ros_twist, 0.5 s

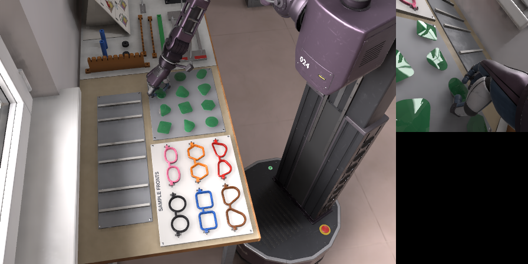R 345 -439 13, 0 0 -100, 100 6 0, 16, tips 14 19 91, 15 58 91, 6 37 58, -8 34 51, -18 34 46. Base. Camera 761 428 1119, -32 -48 -82, -83 55 1

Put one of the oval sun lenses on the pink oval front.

twist: {linear: {x: 0.001, y: 0.000, z: 0.011}, angular: {x: 0.01, y: 0.01, z: 0.00}}
gripper: {position: 0.013}
thumb: {thumb_x: 0.000, thumb_y: 0.000, thumb_z: 0.000}
index: {index_x: 0.000, index_y: 0.000, index_z: 0.000}
middle: {middle_x: 0.000, middle_y: 0.000, middle_z: 0.000}
ring: {ring_x: 0.000, ring_y: 0.000, ring_z: 0.000}
little: {little_x: 0.000, little_y: 0.000, little_z: 0.000}
cmd_vel: {linear: {x: 0.000, y: 0.000}, angular: {z: 0.000}}
